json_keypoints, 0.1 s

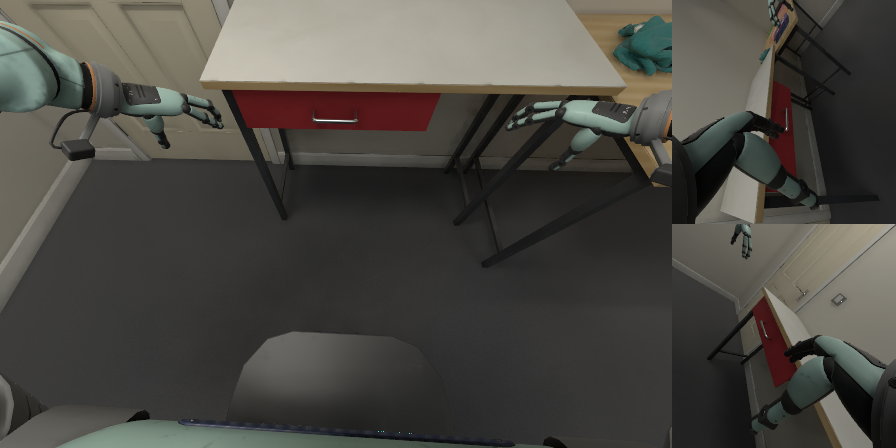R 515 -317 917, 19 21 -96, 64 71 28, 81, tips 12 -11 103, 18 89 104, 3 90 105. L 518 283 921, 25 4 -97, -48 87 -9, 81, tips 12 10 103, 18 -89 104, 3 -90 105. Base. Head 3 50. Camera 191 4 1244, 44 3 -90, 5 -100 -1
{"right": {"points": [492.1, -341.9, 1032.4, 482.4, -352.8, 903.1, 546.8, -280.9, 931.4], "thumb": [12.5, -10.9, 103.0], "index": [17.7, 89.4, 103.8], "middle": [3.4, 89.5, 105.0]}, "left": {"points": [487.4, 277.8, 1036.9, 493.7, 327.0, 916.7, 541.8, 239.1, 925.2], "thumb": [12.5, 10.3, 103.2], "index": [18.0, -88.9, 104.3], "middle": [3.2, -89.6, 105.4]}, "base": [0.0, 0.0, 0.000], "head": [0.051, 0.872]}

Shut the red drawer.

{"done": true}
